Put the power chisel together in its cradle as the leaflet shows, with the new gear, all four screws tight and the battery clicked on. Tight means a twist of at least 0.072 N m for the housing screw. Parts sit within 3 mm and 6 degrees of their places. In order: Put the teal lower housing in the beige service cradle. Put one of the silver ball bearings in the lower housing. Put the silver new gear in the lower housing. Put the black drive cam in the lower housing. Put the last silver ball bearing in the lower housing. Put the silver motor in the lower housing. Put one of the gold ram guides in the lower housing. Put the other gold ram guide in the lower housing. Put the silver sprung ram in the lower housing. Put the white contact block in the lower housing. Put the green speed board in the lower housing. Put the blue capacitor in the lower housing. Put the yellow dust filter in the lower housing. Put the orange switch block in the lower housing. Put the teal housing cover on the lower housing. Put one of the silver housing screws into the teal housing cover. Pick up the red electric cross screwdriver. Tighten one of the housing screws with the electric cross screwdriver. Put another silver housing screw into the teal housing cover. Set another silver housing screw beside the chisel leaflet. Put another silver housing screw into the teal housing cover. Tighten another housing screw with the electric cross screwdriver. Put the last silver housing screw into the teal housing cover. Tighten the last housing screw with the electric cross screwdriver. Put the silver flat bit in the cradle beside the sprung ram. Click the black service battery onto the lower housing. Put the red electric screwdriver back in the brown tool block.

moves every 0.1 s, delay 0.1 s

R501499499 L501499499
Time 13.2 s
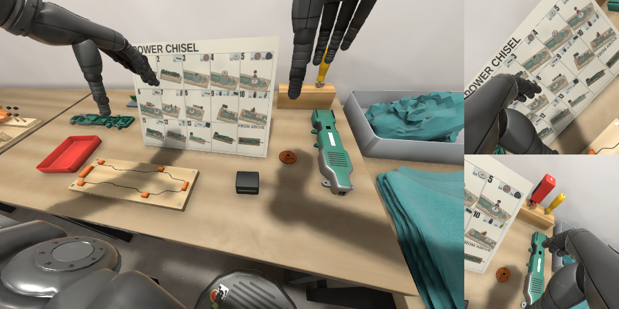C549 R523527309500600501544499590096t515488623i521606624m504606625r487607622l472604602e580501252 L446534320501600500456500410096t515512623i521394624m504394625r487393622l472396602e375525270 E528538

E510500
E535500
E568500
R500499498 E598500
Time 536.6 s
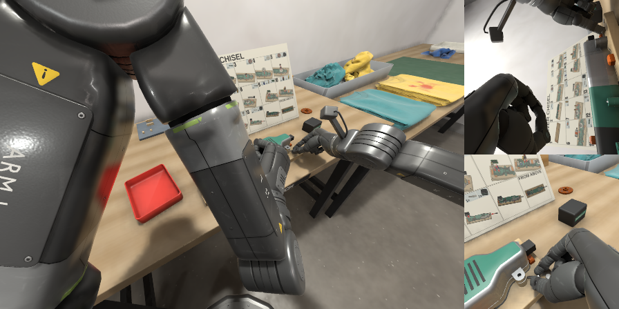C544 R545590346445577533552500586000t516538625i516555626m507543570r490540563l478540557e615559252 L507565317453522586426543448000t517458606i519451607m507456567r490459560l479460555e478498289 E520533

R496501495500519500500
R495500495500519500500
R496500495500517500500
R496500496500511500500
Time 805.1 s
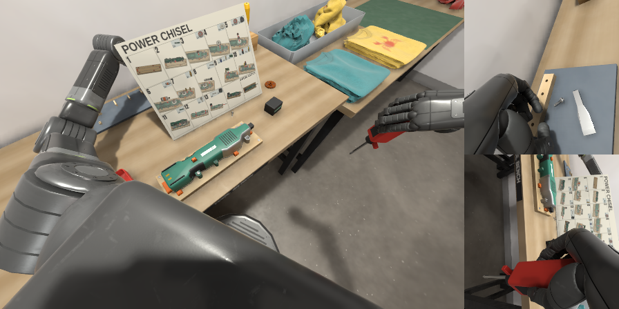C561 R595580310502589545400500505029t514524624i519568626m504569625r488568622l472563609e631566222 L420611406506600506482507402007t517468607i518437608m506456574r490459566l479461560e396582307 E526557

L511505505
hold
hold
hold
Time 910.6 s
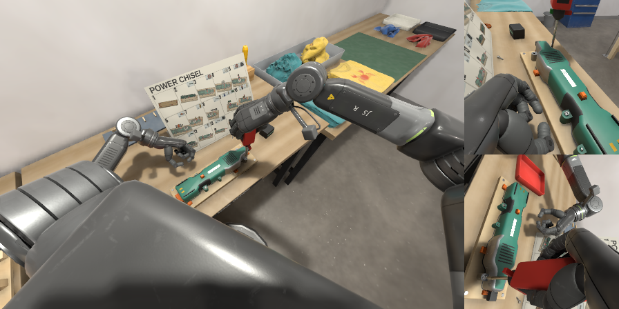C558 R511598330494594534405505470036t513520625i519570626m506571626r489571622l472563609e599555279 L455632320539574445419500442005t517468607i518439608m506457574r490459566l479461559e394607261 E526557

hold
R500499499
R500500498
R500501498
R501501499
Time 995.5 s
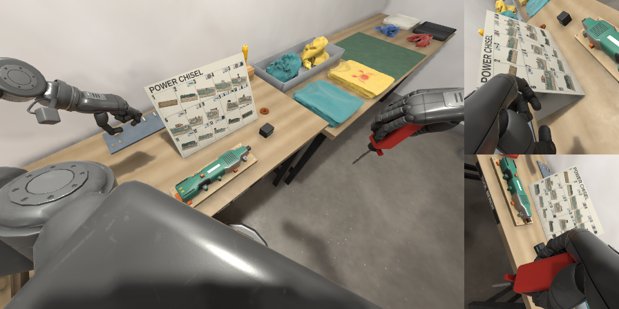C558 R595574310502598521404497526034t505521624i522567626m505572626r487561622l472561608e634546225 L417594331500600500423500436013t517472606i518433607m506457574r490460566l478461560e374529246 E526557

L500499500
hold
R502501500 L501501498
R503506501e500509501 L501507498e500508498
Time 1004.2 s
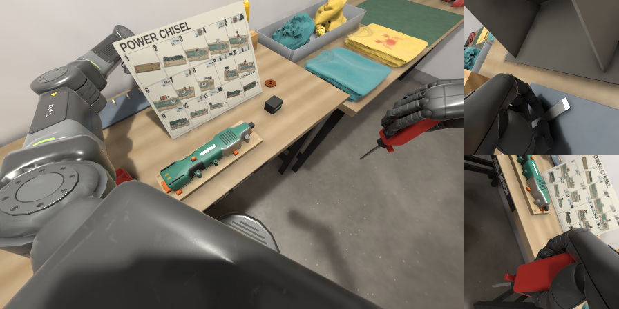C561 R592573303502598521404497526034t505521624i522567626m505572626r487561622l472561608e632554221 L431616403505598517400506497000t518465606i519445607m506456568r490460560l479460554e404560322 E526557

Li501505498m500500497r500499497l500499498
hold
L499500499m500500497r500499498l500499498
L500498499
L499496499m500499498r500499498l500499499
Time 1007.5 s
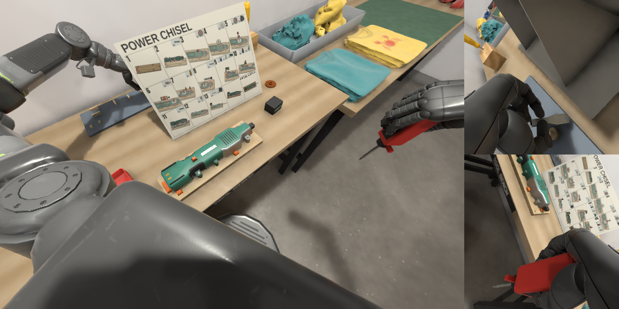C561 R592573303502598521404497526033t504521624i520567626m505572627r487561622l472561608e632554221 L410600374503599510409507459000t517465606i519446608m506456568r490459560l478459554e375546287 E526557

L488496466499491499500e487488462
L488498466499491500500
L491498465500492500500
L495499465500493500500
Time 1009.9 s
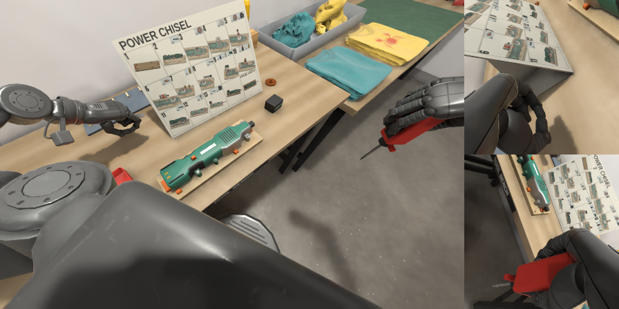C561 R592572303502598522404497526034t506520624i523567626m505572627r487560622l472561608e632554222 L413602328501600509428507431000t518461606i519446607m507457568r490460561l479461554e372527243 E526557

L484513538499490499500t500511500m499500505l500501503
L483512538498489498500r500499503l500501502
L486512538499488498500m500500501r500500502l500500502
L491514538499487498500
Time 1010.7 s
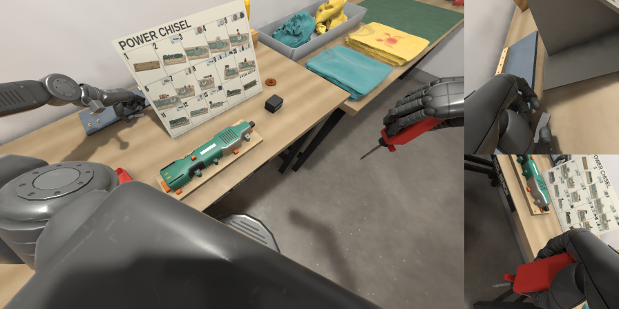C561 R592572303502598521404497526034t506520624i523567626m505572627r487560622l472561608e632554221 L404612355505600505452507413015t518475607i518432607m506457574r490460566l479461559e371531267 E526557

hold
hold
L497503501500495500500
L494507503500492500500
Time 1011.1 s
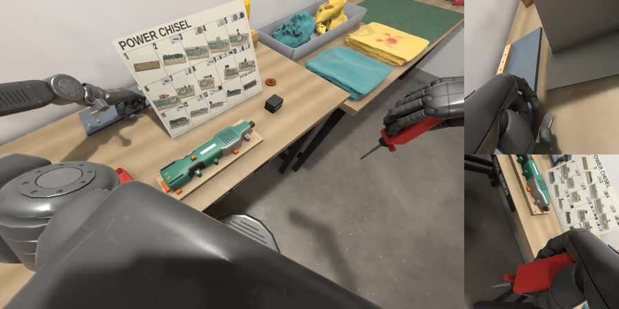C561 R592572303502598521404497526034t505520624i523566626m505572627r487560622l472561608e632554222 L404613356504600506453507412015t518475607i518432607m506457574r490460566l479461559e371531267 E526557

L495508502
L498506501
L500504500
L501503499
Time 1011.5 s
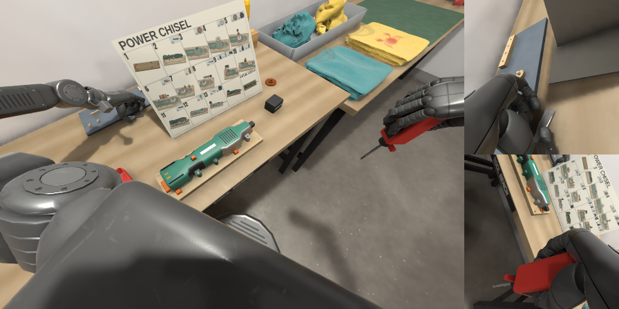C561 R592572303502598521404497526034t505520624i523566626m505572627r487560622l472561608e632554222 L402616357504600506459507409015t518475607i518432607m506457574r490460566l479461559e372531269 E526557

hold
L501501499
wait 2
Lt500497500i500502500
Lt500495500i500504500
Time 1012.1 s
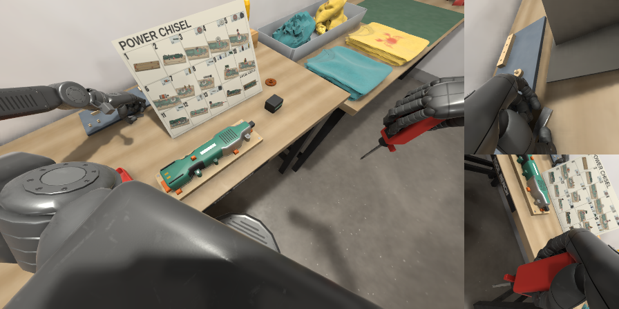C561 R592572303502598521404497526034t505520624i523566626m505572627r487560622l472561608e632554222 L402617357504600506459507409015t517474606i518432607m506457574r490460566l479461559e372531269 E526557

Li500504500
Li500504500
Lt500503500i500500501
Lt500500499i500502499m500500499r500500499l500500499
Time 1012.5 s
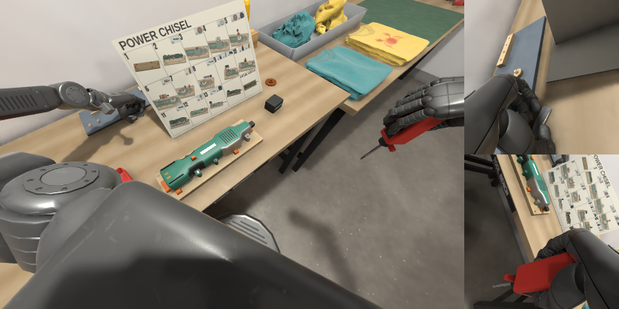C561 R592572303502598521404497526034t505520624i523566626m505572627r487560622l472561608e632554222 L402617357504600506459507409010t517471606i517435608m506457574r490460566l479461559e372531269 E526557

Lt500499499i501503498m500500497r500500497l500500497
Lt501497499i501504498m500500497l501500497
Lm500500497r500500497
Lt500497499m500500497r500500497l501499498
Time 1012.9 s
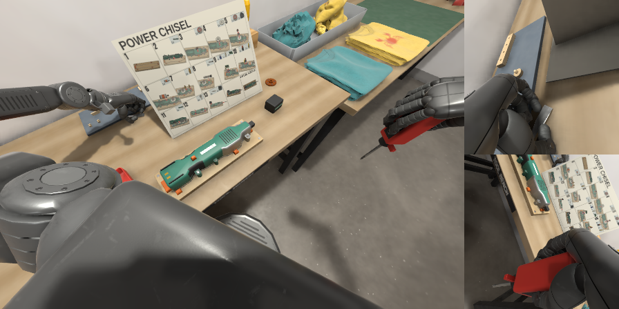C561 R592572303502598521404497526034t505520624i523566626m505572627r487560622l472561608e632554222 L402617357504600506459507409009t518471606i518437607m506457571r491460563l479461556e372531269 E526557

Li500504499m500500497l500500498
Lt499497499m500500497r500500497l500500498
L502499498m500500497l500500498
L503498495500501500500m500500497r499499498
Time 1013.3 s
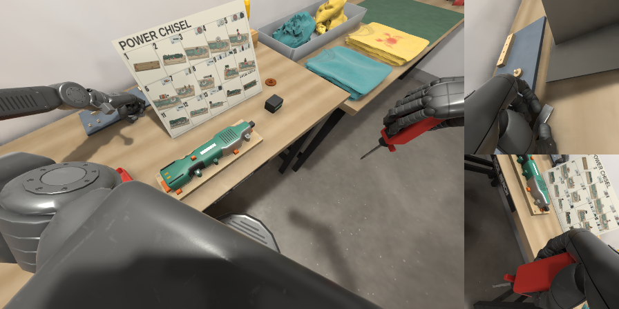C561 R592572303502598521404497526034t505520624i523566626m505572627r487560622l472561608e632554222 L402617357504600506459507409008t519470606i518437607m507457567r491460560l479461554e372530269 E526557

L504498492500503500500t499496499i501504499m500499498r499499498l500499499
L505498491500505500500m500499498
L504499492500507500500r500499499l500499499
L503499493500508500500t499497499i500503499r500499499
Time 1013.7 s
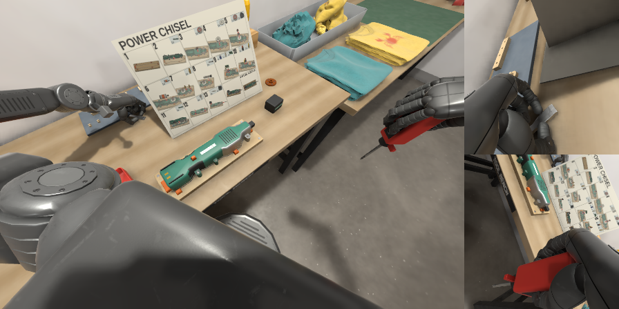C561 R592572303502598521404497526034t505520624i523566626m505572627r487560622l472561608e632554222 L404617353504600506453507412004t518467605i519440607m507456564r490459558l479460553e371531266 E526557

L502498494500509500500i500502500
L502498495500510500500t500499500m500500501r500500501l500500501
L502499495500510500500m500500502
L503499494500510500500t500498499m500500503r500500502l500500502
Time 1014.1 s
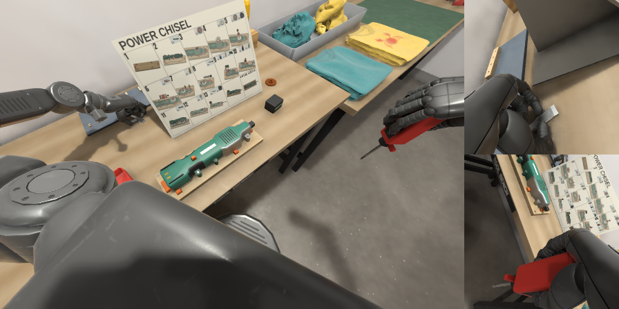C561 R592572303502598521404497526034t505520624i523566626m505572627r487560621l472561608e632554222 L404617351505600505442507419004t517467606i518440608m507456565r490458559l478459553e370536264 E526557

L503499494500509500500
L503499495500509500500
L502499495500509500500
L502499495500509500500
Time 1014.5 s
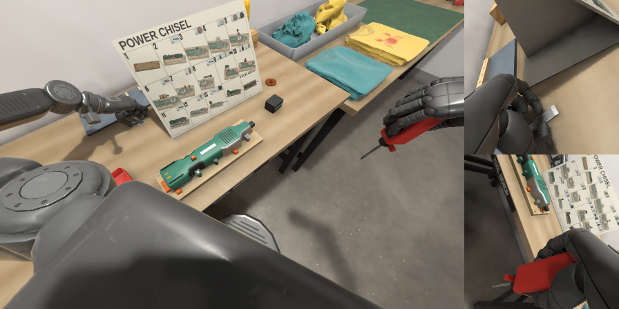C561 R592572303502598521404497526034t505520624i523566626m505572627r487560621l472561608e632554222 L405617349506600505431507428004t517467606i518440608m507456567r490458560l478459554e369538263 E526557

L501499496500507500500
L501499497500505500500
hold
hold
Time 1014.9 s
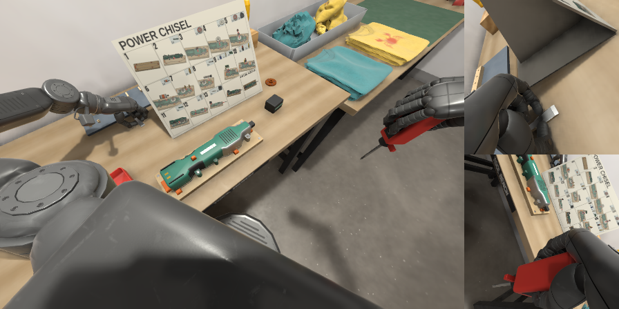C561 R592572303502598521404497526034t505520624i523566626m505572627r487560621l472561608e632554222 L405617348506600504426507433004t517467606i518440608m507456567r490458560l478459554e369540263 E526557

hold
L501497500
L501495499
L501494499
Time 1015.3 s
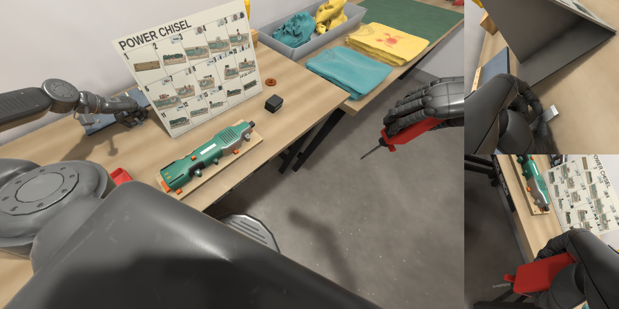C561 R592572303502598521404497526034t505520624i523566626m505572627r487560621l472561608e632554222 L405616348506600504426507433004t517467606i518440608m507456567r490458560l478459554e369539263 E526557

L501494499
hold
hold
hold
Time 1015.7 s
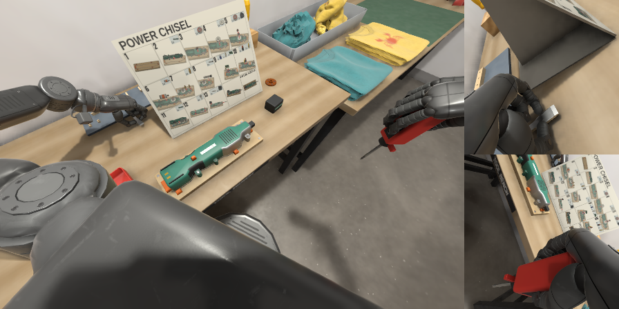C561 R592572303502598521404497526034t505520624i523566626m505572627r487560621l472561608e632554222 L406615348506600504426507433004t517467606i518440608m507456567r490458560l478459554e369539262 E526557

hold
Rt509541485i497477491m500484494
hold
L502499501
hold
L501499500
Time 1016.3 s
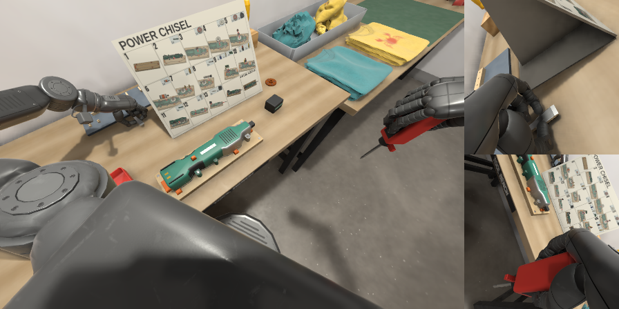C561 R592572303502598521404497526034t505520624i520567626m505571626r487560621l472561608e632554222 L406615348506600504426507433004t517467606i518440608m507456567r490458560l478459554e369539262 E526557

hold
L500498499500500501500
L499498500504500504500
L498498502508500507500
L497498504511500509500
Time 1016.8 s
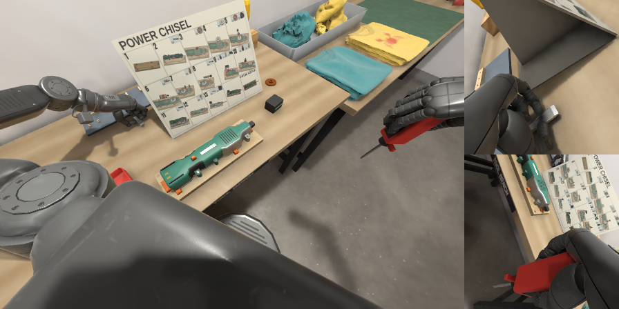C561 R592572303502598521404497526034t505520624i520567626m505571626r487560621l472561608e632554222 L405615348501600510426507433004t517467606i518440608m507456567r490458560l478459554e369538261 E526557

L496497505511501509500
L495498505508501507500
L494499506t501498499i500503499m500500501l501501501
L495500506
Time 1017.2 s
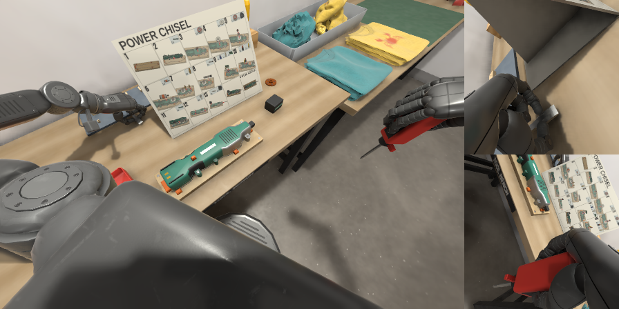C561 R592572303502598521404497526034t505520624i520567626m505571626r487560621l472561608e632554222 L403614351492598520424507435004t517467606i518440608m507456567r490458560l478459554e369536260 E526557

L496500505499500499500
Rt508541486i499478492m499485495r501496499 L498502503498500498500
L499503501498500498500
L500502500498499499500
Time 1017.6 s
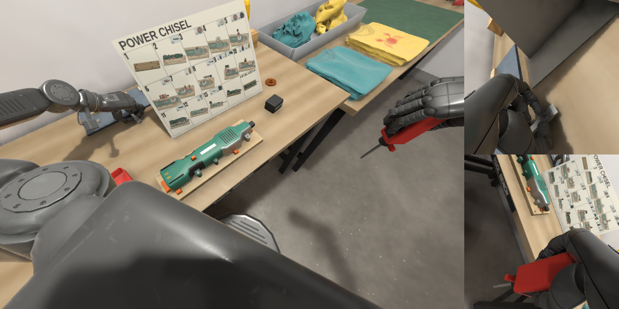C561 R592572303502598521404497526034t505520624i520567626m505571626r487560622l472561608e632554222 L401615353493598519425507435004t518467606i518440608m507456568r490458560l479460555e369538261 E526557

L500501499
L500500499499500500500
hold
hold
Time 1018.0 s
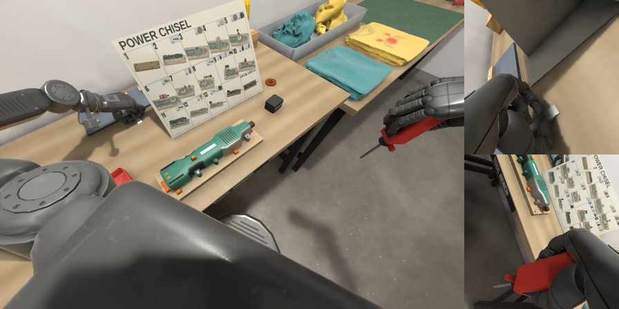C561 R592572303502598521404497526034t505520624i520567626m504571626r487560622l472561608e632554222 L401616352494598517425507434003t518467606i518440608m507456568r490458560l479460555e369538262 E526557

Lt500499500i500502499
Li500501500
Lt500501500i500499500
Lt500502500i500498500
Rt507541486r501497499
Lt500501500i500498500m500500502r500500502l500500502
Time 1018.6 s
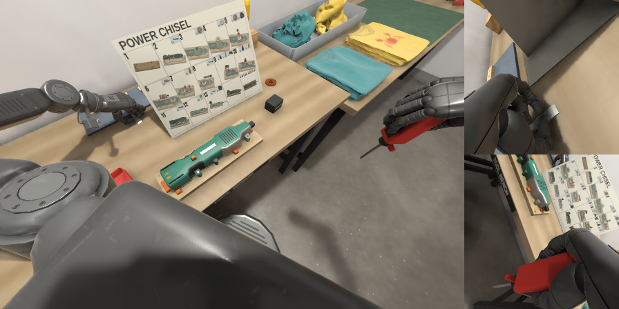C561 R592572303502598521404497526034t505520624i520567626m504571626r487560622l472561608e632554222 L401616352494598517425507434006t518468606i518439608m507456568r490458560l479460555e369538262 E526557

Lt500502501i500497500m500501504
Lm500501505l500500503
Lt499502500i499498499r500500502
Lt499502500i499498500l500500502
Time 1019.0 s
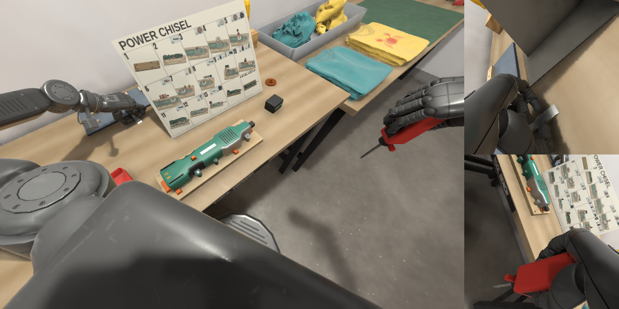C561 R592572303502598521404497526034t505520624i520567626m504571626r487560622l472561608e632554222 L401616352494598517425507434010t517471606i517435608m507457573r490458564l478460559e369538262 E526557

Lm500500501r500500502
Lt500501500i500499500
Lr500501501l500501501
Lr500501501
hold
Lr500501501
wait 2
L500498501501499501500t500499500i500501500
L500496501503498502500
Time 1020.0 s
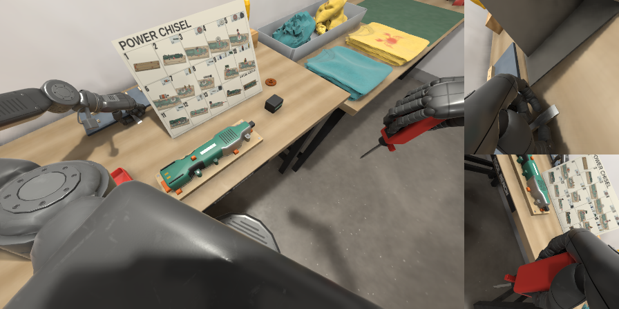C561 R592572303502598521404497526034t505520624i520567626m504571626r487560622l472561608e632554222 L401616353493598517425507434011t517471606i518435608m507457574r490460566l478461560e369538262 E526557

Rt506541486i500478492 L499495502504496504500
L499495502505495505500
L498496502506495506500
L498496502506496506500
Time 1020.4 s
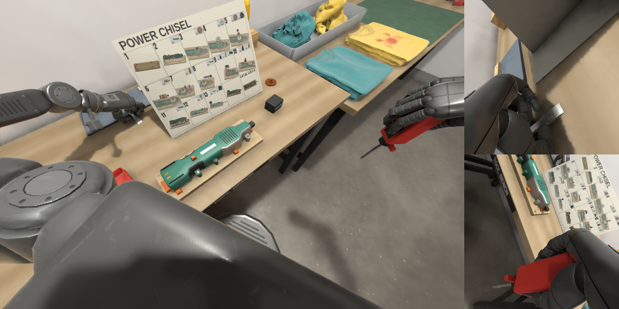C561 R592572303502598521404497526033t504520624i522566626m505571627r487561622l472561608e632554222 L400614354486596523429506430010t517471606i518435608m507457574r490460566l478461560e370533261 E526557

L498497502506497506500e503485503
L499497502506498506500
L499498502506498506500e501494501
L498499502506497506500e498505496
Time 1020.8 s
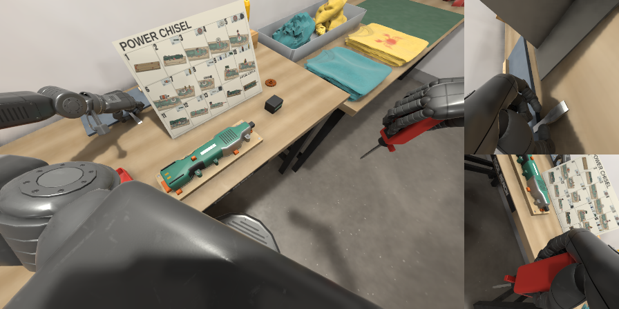C561 R592573303502598521403497526033t504520624i522566626m505571627r487561622l472561608e632554222 L398614355476592530431506428010t517471606i518435608m507457574r490460566l478461560e371528263 E526557

L498499502507497506500
L497499503507497506500
L497500503506498506500
L497502503505498505500
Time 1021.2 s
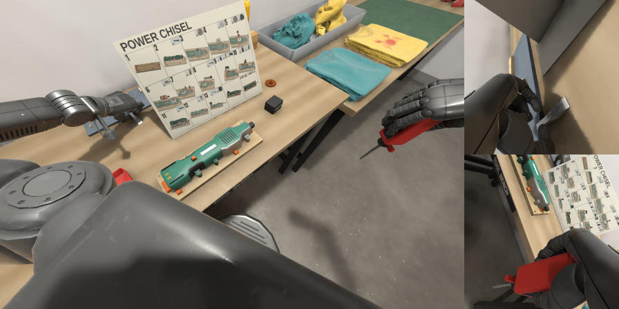C561 R592573303502598521403497526033t504520624i522566626m505571627r487561622l472561608e633554222 L397614357468587537433507426010t517471606i518435608m507457574r490460566l478461560e369537259 E526557

L499503503503499504500
Rt508541486 L500503502502499502500
L500502501501500501500
hold
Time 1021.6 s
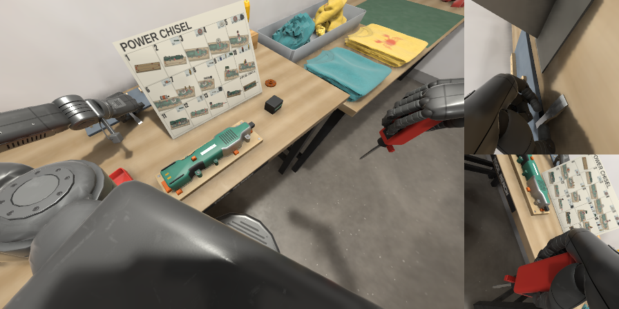C561 R592573303502598521404497526033t504520624i522566626m505571627r487561622l472561608e632554222 L396616358464584540434508425010t517471606i518435608m507457574r490460566l478461560e369542257 E526557

hold
hold
L501501500
L500502499
L500503500
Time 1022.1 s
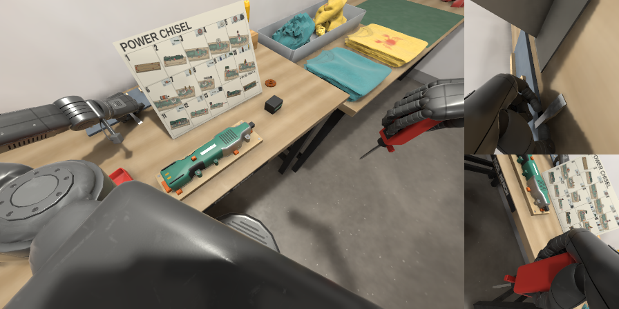C561 R592573303502598521404497526033t504520624i522566626m505571627r487561622l472561608e632554222 L396616357464584540434507425010t517471606i518435608m507457574r490460566l478461560e369542258 E526557

L500502500
hold
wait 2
Rt509541486 L501500499
L501501498
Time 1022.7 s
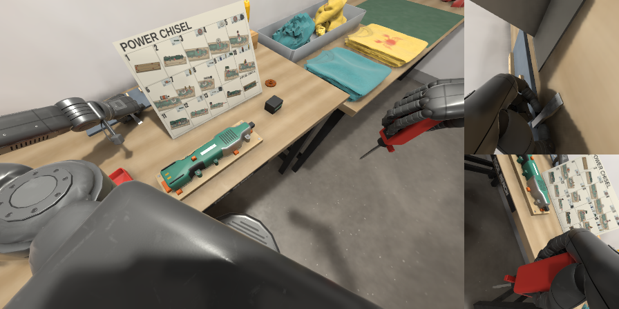C561 R592573303502598521404497526033t504520624i522566626m505571627r487561622l472561608e632554222 L396617358464584540434507425009t517470606i518435608m507457574r490460566l478461560e369542258 E526557

hold
hold
L500500500t502501501
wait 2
Lt501496500i500505500
hold
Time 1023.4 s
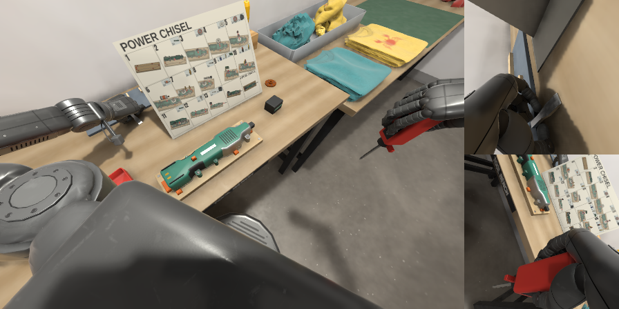C561 R592573303502598521404497526033t504520624i522566626m505571627r487561622l472561608e632554222 L396617357464584540434507425009t517470606i518435608m507457574r490460566l478461560e369542258 E526557

Li501505500
Li501505500
Lt501498500i501505500
Li501505500
